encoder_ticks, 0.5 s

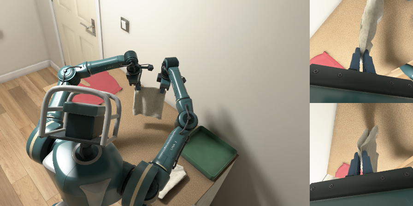R joints 106 10 -79 50 -86 97 114, 602 -53 302, 17 17 -97, -93 -30 -21, 7. L joints 113 20 -90 73 -80 90 -20, 559 70 301, 25 -11 -96, -93 -30 -21, 8. Torso joints 333. Base. Camera -329 -362 1097, 69 26 -67, 42 -90 9
3253,2157,1153,2612,1071,3151,3341,7,3331,2281,1027,2876,1143,3075,1822,8,333,0,0,2048

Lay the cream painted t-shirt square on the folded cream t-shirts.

3254,2157,1153,2612,1071,3151,3345,0,3331,2281,1028,2877,1143,3075,1821,0,333,-10,9,1998
